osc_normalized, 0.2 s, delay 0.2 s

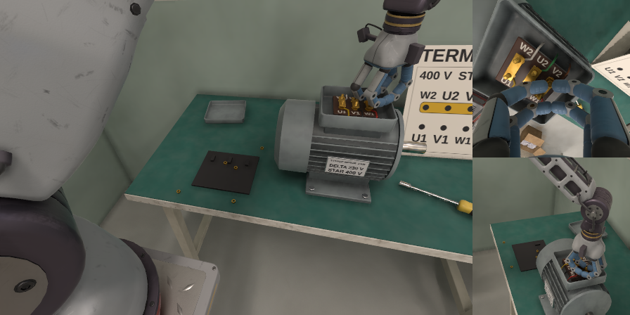R 771 -368 227, -1 0 -100, 63 -77 0, 5, tips 18 -12 130, 18 9 130, -18 6 129, -18 -7 129. Base. Camera 226 -214 535, 70 24 -68, 25 -96 -7

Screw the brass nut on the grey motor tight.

[0.000, 0.000, 0.000, 0.000, 0.000, 0.000, 0.85, 0.000, -0.014, 0.000, 0.000, 0.013, 0.000, 0.000, 0.013, 0.002, 0.000, -0.013, 0.002, 0.000, 0.000, 0.000]
